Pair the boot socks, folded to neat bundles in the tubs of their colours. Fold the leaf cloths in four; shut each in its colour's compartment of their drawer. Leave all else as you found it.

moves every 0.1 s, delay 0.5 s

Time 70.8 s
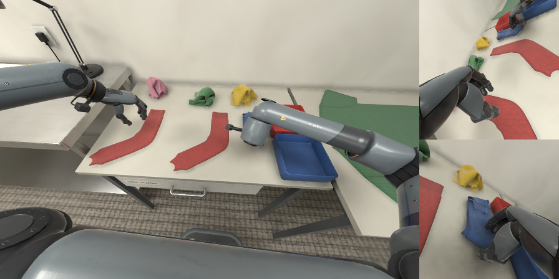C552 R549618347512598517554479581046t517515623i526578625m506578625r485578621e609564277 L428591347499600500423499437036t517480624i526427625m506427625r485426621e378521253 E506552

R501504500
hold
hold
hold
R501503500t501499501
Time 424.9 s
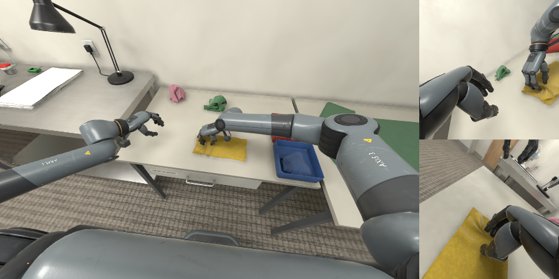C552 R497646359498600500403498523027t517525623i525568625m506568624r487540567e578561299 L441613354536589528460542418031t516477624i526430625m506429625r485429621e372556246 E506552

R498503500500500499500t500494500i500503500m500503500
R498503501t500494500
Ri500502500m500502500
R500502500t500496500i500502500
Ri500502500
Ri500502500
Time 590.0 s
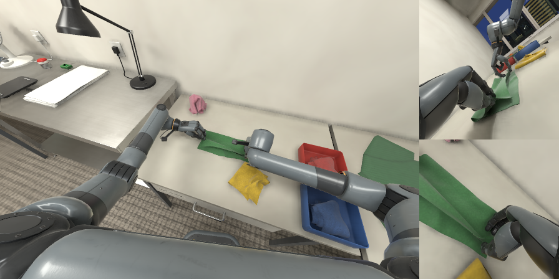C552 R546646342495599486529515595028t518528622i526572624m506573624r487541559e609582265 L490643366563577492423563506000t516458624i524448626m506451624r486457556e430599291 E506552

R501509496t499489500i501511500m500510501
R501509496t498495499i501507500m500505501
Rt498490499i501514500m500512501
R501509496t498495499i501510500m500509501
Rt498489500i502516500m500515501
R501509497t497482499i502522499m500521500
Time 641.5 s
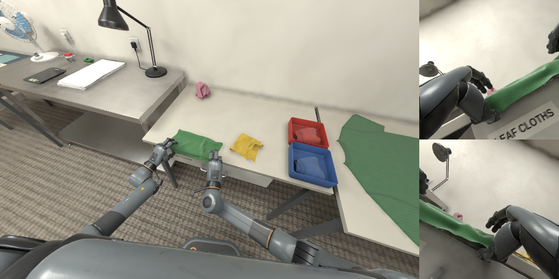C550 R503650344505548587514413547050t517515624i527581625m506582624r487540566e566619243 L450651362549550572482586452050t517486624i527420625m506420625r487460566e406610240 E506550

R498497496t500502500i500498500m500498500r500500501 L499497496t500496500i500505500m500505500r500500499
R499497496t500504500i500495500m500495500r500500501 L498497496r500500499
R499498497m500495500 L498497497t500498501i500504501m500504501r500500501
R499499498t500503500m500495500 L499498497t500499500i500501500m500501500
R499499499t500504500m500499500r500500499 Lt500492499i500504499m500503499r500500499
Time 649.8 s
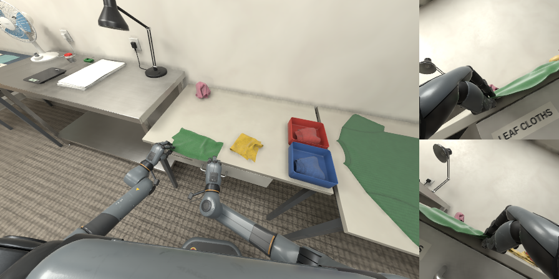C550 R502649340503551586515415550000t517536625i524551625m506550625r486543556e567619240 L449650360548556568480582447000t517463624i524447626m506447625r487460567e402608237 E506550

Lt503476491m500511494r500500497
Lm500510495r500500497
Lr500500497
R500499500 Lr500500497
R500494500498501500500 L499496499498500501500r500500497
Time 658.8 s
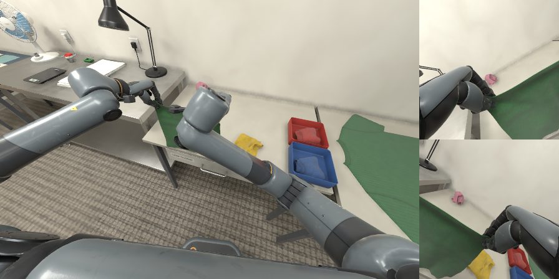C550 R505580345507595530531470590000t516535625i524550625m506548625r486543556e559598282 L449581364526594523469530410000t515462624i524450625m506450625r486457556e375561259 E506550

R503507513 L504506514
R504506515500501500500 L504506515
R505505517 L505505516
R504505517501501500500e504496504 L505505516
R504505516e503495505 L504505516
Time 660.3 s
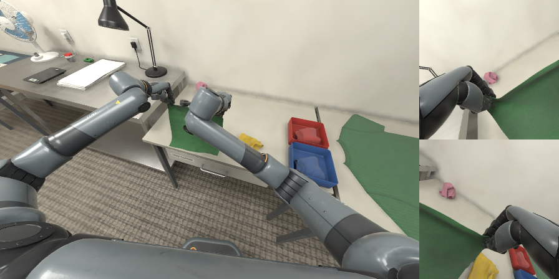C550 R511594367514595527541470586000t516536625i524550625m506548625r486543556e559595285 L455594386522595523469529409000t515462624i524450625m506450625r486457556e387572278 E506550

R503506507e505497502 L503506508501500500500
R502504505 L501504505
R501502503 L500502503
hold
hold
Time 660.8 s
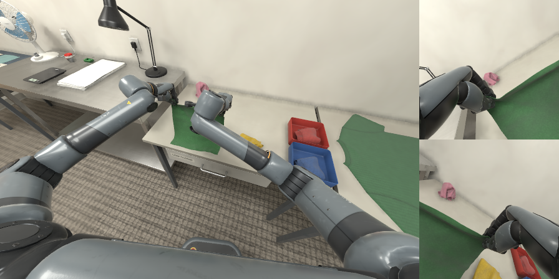C550 R513599374514595529540468586000t516536625i524550625m506548625r486543556e563593286 L457599393523594525470531410000t515462624i524450625m506450625r486457556e392576283 E506550

hold
hold
hold
hold
R501503503501499501500 L501504502501500499500
R502508506502497501500 L501509504
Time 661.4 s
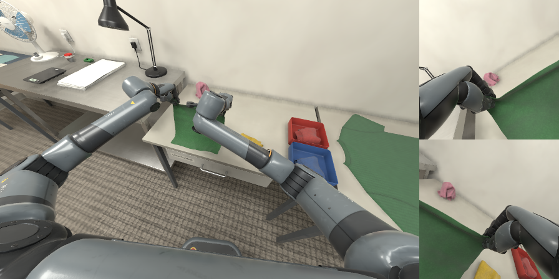C550 R513600376514595529539467586000t516536625i524550625m506548625r486543556e564592287 L458600396523594525469531410000t515462624i524450625m506450625r486457556e394577285 E506550

R503513510502496501500 L501514507501499499500
R503516513503496502500 L501516510502499498500
R503518513503495502500 L502518511502499498500
R504518512503495502500 L502518510502499498500
R504518511503496502500 L503518509502500498500
R504519510503496501500 L503519510502500498500
R504521511504497500500 L503521511503499499500
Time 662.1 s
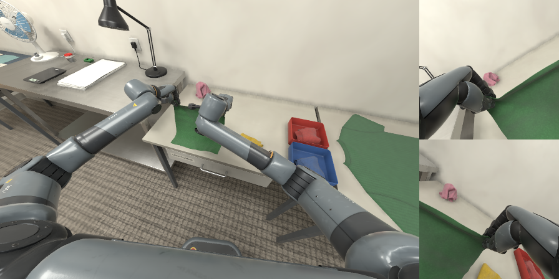C550 R514603379512594532536466587000t516536625i524550625m506548625r486543556e565593286 L458604397524593526470533410000t515462624i524450625m506450625r486457556e396579285 E506550

R504522512504499500500 L503523511504499499500
R503518510504500499500 L502519509504500499500
R501513504504500499500e501500499 L501514505504500499500
R498507493504500499500 L498507494504500499500
R496503483505500499500 L495503482505500498500
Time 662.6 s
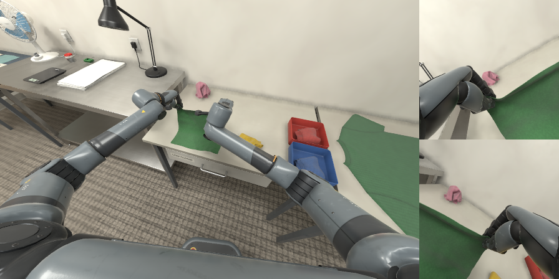C550 R516613386506592537530462588000t516536625i524550625m506548625r486543556e568595283 L460614403528592529472537411000t515462624i524449625m506450625r486457556e401584286 E506550

R493502477505500498500 L493500477505500498500
R493502476505500498500 L493502476505500498500
R494508479505500498500 L494508479505500499500
R495515482505500498500 L495515482505500499500
R495517484505500498500 L495517484505500498500
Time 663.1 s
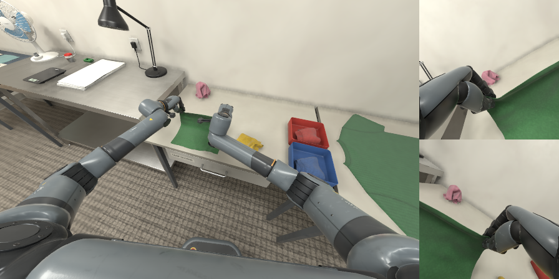C550 R517622389508589544529456585000t516536625i524550625m506548625r486543556e569597281 L461623406529589536473543414000t515462624i524449625m506450625r486457556e405590285 E506550

R495516484505500499500 L495516484505500498500
R495516484505500499500e503506492 L495516484505500498500
R495516484505500498500e503505493 L495516485506500498500
R496517484505500498500 L496516485506500499500
R496517484505500498500 L496517484505500499500
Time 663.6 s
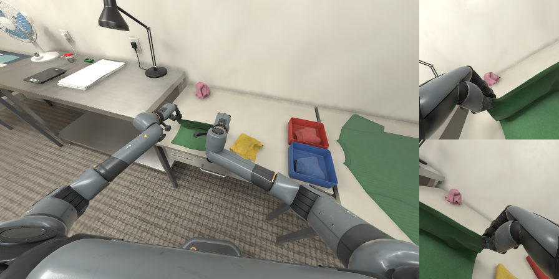C550 R513626378511584552527447580000t516536625i524550625m506548625r486543556e571602275 L457626395531584544475552418000t515462624i524449625m506451625r486457556e402598272 E506550

R495516484505500498500 L495516484505500498500
R495515484505500498500 L495515484506500498500
R495514486505500498500 L496514485506500498500
R496512488505500499500 L497513487505500498500
R498509490504500499500 L497509491503500499500
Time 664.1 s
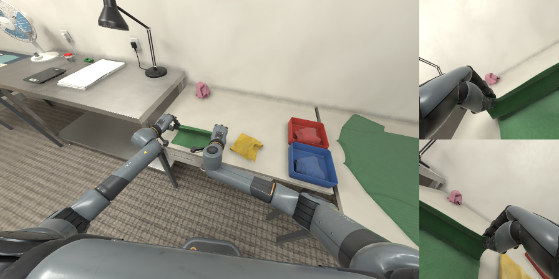C550 R511634369513579560526438575000t516536625i524550625m506548625r486543556e572606270 L455634387534578552477561424000t515462624i524449625m506451625r486457556e404606260 E506550

R498507492 L498507493502500500500
R499504496501500499500 L499503496
hold
hold
hold
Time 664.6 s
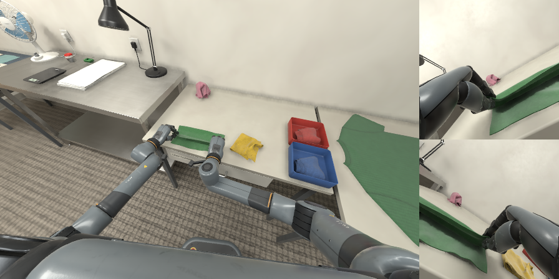C550 R508641362516572568524431568000t516536625i524550625m506548624r486543556e571609266 L452642379537571560479569431000t514462624i524449625m506451625r486457556e408610250 E506550

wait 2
R499502497502500500500 L499502497503500499500
R498504493504500499500 L498504493505500498500
R497505491505500498500 L497505492505500498500
R497505492505500498500 L497504493505500498500
R498503496504500499500 L498503495504500499500
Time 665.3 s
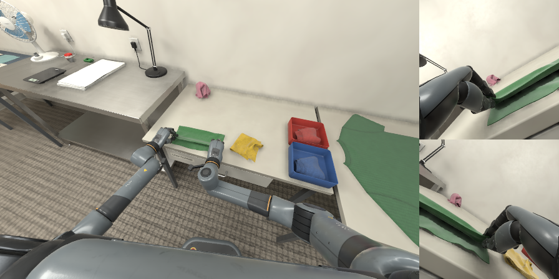C550 R508643360516570569522429567000t516536625i524550625m506548624r486543556e570609265 L452643377537570561479570432000t514462624i524450625m506451625r486457556e408611248 E506550

hold
hold
hold
hold
R500499500t503523492r500500501 L501499501t504477492m500508495
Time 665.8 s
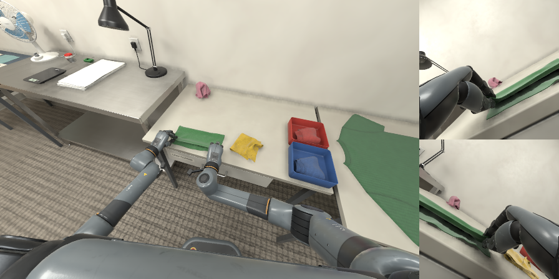C550 R507645357518565574521424562000t516536625i524550625m506548624r486543556e569610264 L451645374539565566481576437000t514462624i524450625m506451625r486457556e410612245 E506550

R500498501t502518494i499493497m500496497r500499503 L502498502t504483495i499508497m500505497r500501503
R501497502t501505498i500503500m500506500r500499505 L502497502499500500500t503496498i500496500m500495499r500502508
R501498502499500499500t501495499i501513501m500515500r500497507 L502497502t502508499i501492499m500486500r500501507
R500499501t501494498i501516500m500516500r500498507 Lt502509499i501485500m500486500r500501506
R499499500500500500500t500493499r500499505 Lt501510499i501488498r500500504
Rt500496500i501506499m500504500r500501503 Lt500504500i501492500m500497500
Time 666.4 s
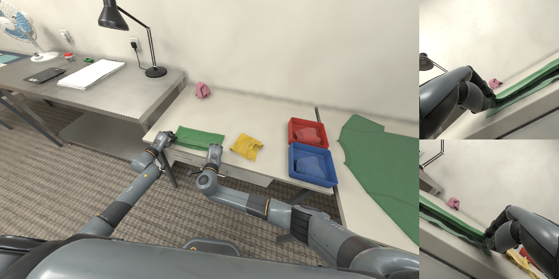C550 R506645357518564575521423560000t516536625i524550625m506548624r486543557e569610264 L451645374539563567481577439000t514462624i524449625m506450625r486458556e410613244 E506550

Rt500499501i500501500 Li500498500r500500501
Ri500499500
Rm500499500 Lt500499500i500501500
L500500499
R500500498 L499500497
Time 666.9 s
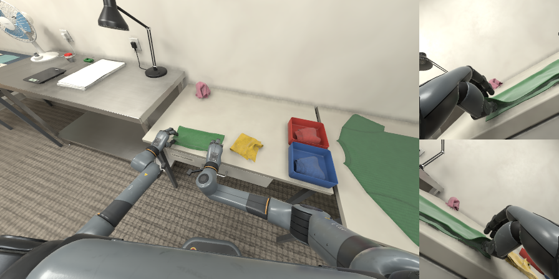C550 R507644357519564575520423561018t517530623i525565625m506565624r487540566e569610265 L451644375539564566481576438019t517471623i525437624m506435624r487460566e410612245 E506550

R499500495 L499500495
R498500492 L498499492
R498500491e501500499 L497499490
R498499490 L496499489
R498499490 L496499490
R497500491 L496500491500500501500
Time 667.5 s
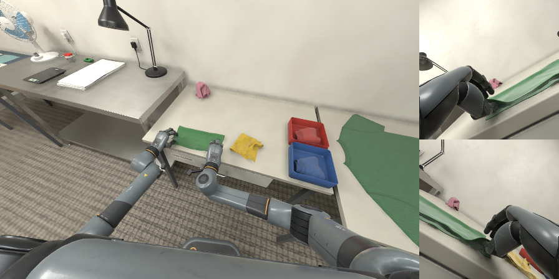C550 R506644357519564575520423561018t517530624i525564625m506564624r487541567e569610264 L451644374539564566481576438018t517471623i525436624m506436624r487460567e410612244 E506550

R497500492 L497500492
R498500494 L498500493
R499500495 L499500495
hold
hold
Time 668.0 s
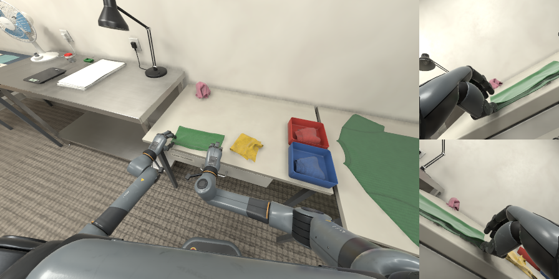C550 R505644352519564575520423561018t517530624i525564625m506564624r487541567e570611263 L449644369539564566481576438018t517471623i525436624m506436624r487460567e409612239 E506550

hold
R499493496499500501500t500499500i500501500m500501501 L498493497499500500500t500501500i500499500m500499500
R499485492497500502500t500498500i500502500m500502501 L497486494497500501500t500503500i500497500m500497500
R500477491495499502500t500497500i500503500m500503500 L496479493495500502500
R503474493494498503500t500498500i500501500m500502500 L497474495494499502500t500503500i500497500m500497500
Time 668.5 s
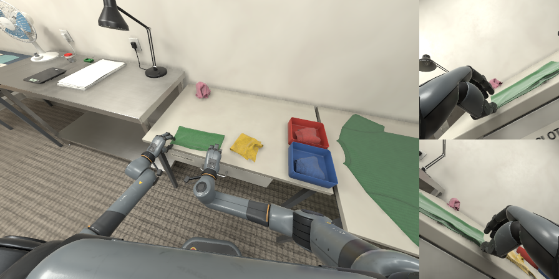C550 R504644349519564575520423561018t517530624i525564625m506564624r487541567e570612262 L449644366538564566480576438018t517471623i525436624m506436624r487460567e408611236 E506550

R506472496493497503500t500497500i500503500m500503500e517496499 L499474497493499503500t500503500i500497500m500497500
R510473498492496503500t500498500i500501500m500502500e520494500 L501474500493499503500t500503500i500497500
R513472499493496504500t500496500i500504500m500504500e521493498 L502474503493499502500t500504500i500496500m500497500
R515473499493496504500t500499500i500501500m500501500e521493496 L502475504493499502500
R519472500493496504500t500495500i500505500m500505500e522491497 L503475506494499503500t500504500i500496500m500496500
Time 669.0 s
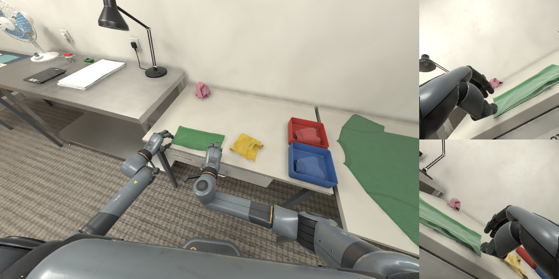C550 R504637346516568571522427565023t517527624i525567625m506566625r487541567e572612260 L447637364537568563479572434023t517473623i525434624m506433624r487460566e404609234 E506550

R521473502492496504500t500499500i500501500m500501500 L504476508494498503500
R522477504493496503500t500495500i500505500m500505500 L505479510494498502500t500503500i500497500m500497500
R521480505494497502500t500499500i500501500m500501500 L504482511494499502500t500503500i500498500m500498500
R517484505496498502500t500496500i500504500m500504500 L503486511495500502500i500498500m500498500
R513489504497498502500m500502500 L503491509497500501500
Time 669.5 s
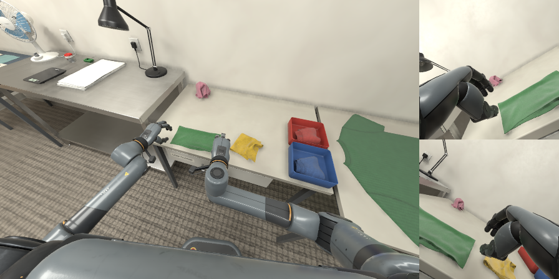C550 R510622345506579562521439576029t517524624i526570625m506570625r487541567e583609259 L447624364532578554478562425033t517478623i526429625m506429624r487460566e397604236 E506550

R507495502 L501495505
hold
hold
R500500500
B501500500
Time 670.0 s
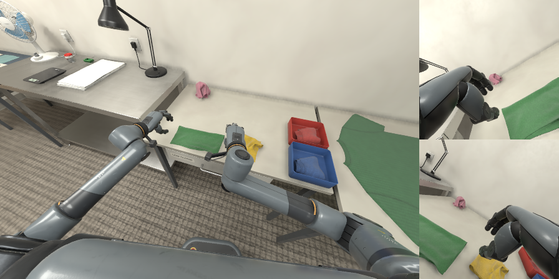C550 R520612347498585553519449584039t516519624i526575625m506575625r487541567e593603257 L449615370528584547477553418041t516482623i526425625m506425624r487460566e392599246 E506550

B508500498
B520500494
B535500489
B547499485
B555499482
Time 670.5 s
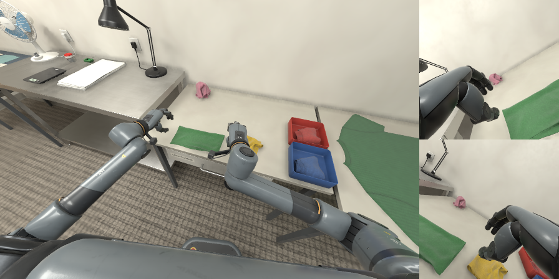C550 R522611347497585552519450584041t516518624i526576625m506576625r487541567e595603257 L450614370528584546477553418041t516482623i526424625m506424624r487460566e392598248 E506550

B559499481
B559499483
B555499483
B547499486
B536499490
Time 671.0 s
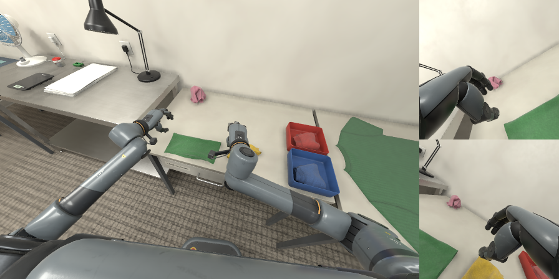C550 R522611347497585552519449584041t516518624i526576625m506576625r487541567e594603255 L450614371528584546477553418041t516482623i526424625m506424624r487460566e392598245 E506550

B522500495
L500498496
hold
hold
hold
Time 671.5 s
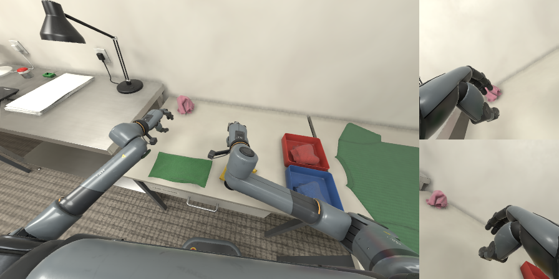C550 R522611347497586552519450584041t516518624i526576625m506576625r487541567e594602254 L450614370528584546477552418041t516482623i526424625m506424624r487460566e392598245 E506550

hold
hold
hold
hold
hold
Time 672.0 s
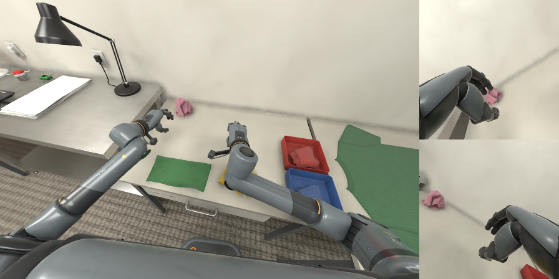C550 R522611347497585552519449584041t516518624i526576625m506576625r487541567e595603258 L450614371528584546477553418041t516482623i526424625m506424624r487460566e392598249 E506550

hold
L501502508501499500500
L501504516502498500500t500501500
L501506524502497500500
L501509529503496500500i500499500m500499500
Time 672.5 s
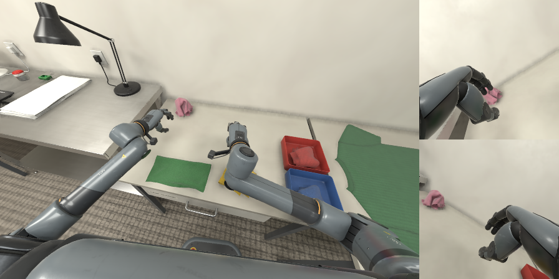C550 R522611347497585552519449584041t516518624i526576625m506576625r487541567e595603257 L450614371528584546477553418041t516482623i526424625m506424624r487460566e392598248 E506550

L502510531504496500500
L502510530504496501500
L502511530504496501500
L502513530504495501500
L502513529504495500500
